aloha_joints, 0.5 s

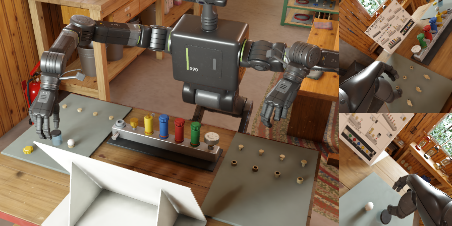R joints 122 46 -112 68 98 -55 14, 677 -333 96, 0 0 -100, 99 14 0, 46, tips 15 16 124, 24 77 125, 6 77 125, -10 40 66, -21 39 60. L joints 151 80 -114 115 100 -74 14, 440 335 164, 0 0 -100, -93 38 0, 29, tips 15 -25 124, 23 -68 125, 6 -69 125, -10 -40 66, -22 -39 60. Torso joints 182. Base. Camera 1540 442 896, -77 -32 -56, -38 92 0
[2.629, 1.393, -1.985, 2.008, 1.754, -1.299, 0.249, 0.30, 0.015, -0.025, 0.124, 0.023, -0.068, 0.125, 0.006, -0.069, 0.125, -0.010, -0.040, 0.066, -0.022, -0.039, 0.060, 2.136, 0.800, -1.955, 1.192, 1.709, -0.958, 0.249, 0.47, 0.015, 0.016, 0.124, 0.024, 0.077, 0.125, 0.006, 0.077, 0.125, -0.010, 0.040, 0.066, -0.021, 0.039, 0.060, 0.182, 0.000, 0.000, 0.000]

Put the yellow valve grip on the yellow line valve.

[2.628, 1.394, -1.986, 2.009, 1.753, -1.299, 0.249, 0.30, 0.015, -0.025, 0.124, 0.023, -0.068, 0.125, 0.006, -0.068, 0.125, -0.010, -0.040, 0.066, -0.021, -0.039, 0.060, 1.943, 0.736, -1.833, 0.746, 1.891, -0.966, -0.215, 0.48, 0.015, 0.016, 0.124, 0.024, 0.077, 0.125, 0.006, 0.077, 0.125, -0.010, 0.040, 0.066, -0.021, 0.039, 0.060, 0.182, 0.000, 0.000, 0.000]
